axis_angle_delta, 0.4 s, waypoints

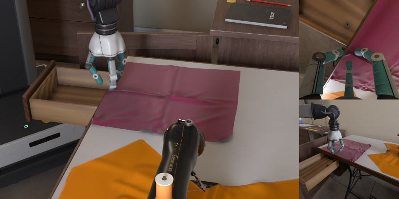R 880 15 793, 0 0 -100, 71 71 0, 35, tips 0 -26 147, 22 13 147, -22 12 147. Camera 1883 -502 1458, -71 46 -54, 54 84 0

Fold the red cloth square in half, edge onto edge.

position: 0.0 0.0 -1.7; gripper: 3.4; thumb: 0.0 0.0 0.0; index: 0.0 0.0 0.0; middle: 0.0 0.0 0.0
